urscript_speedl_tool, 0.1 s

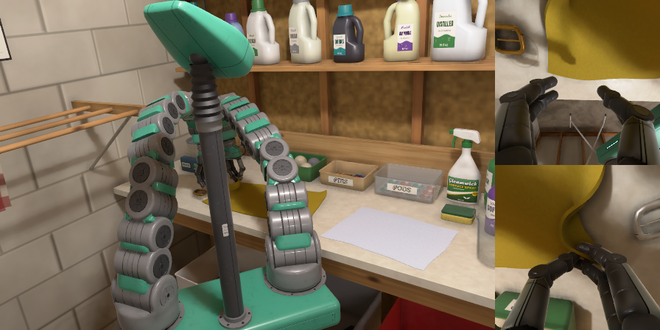R -107 657 1685, 14 98 -11, -77 18 61, 0, tips 0 -4 145, 12 8 148, -12 -5 144. L -208 609 1513, 3 100 -3, 78 -4 -62, 59, tips 0 39 146, 12 -38 147, -12 -37 146. Camera 701, -3 34 94, 99 10 0

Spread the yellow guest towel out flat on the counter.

speedl(in_tool([0.000, 0.010, -0.072, 0.00, 0.00, 0.00]), a=5) # right
rq_move(255) # right
set_thumb([0.000, 0.000, 0.000]) # right
set_index([0.000, 0.000, 0.000]) # right
set_middle([0.000, 0.000, 0.000]) # right
speedl(in_tool([0.000, 0.000, 0.000, 0.00, 0.00, 0.00]), a=5) # left
rq_move(134) # left
set_thumb([0.000, 0.000, 0.000]) # left
set_index([0.000, 0.000, 0.000]) # left
set_middle([0.000, 0.000, 0.000]) # left
